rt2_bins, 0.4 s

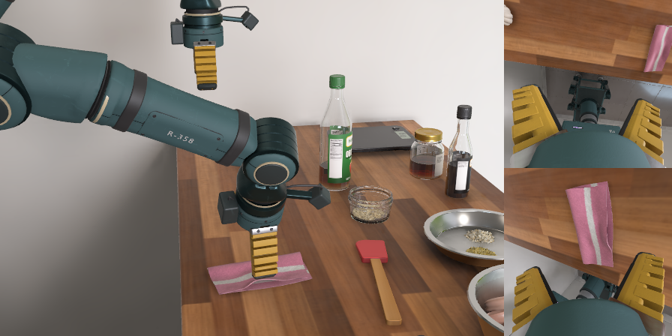R 651 -186 85, -8 50 -87, 14 -85 -50, 87. L 603 98 261, 0 0 -100, 0 -100 0, 87. Camera 556 -1067 529, 10 93 -35, 99 -12 -2

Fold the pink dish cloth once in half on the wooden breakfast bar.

0 117 119 164 83 121 132 0 128 128 128 128 128 128 1
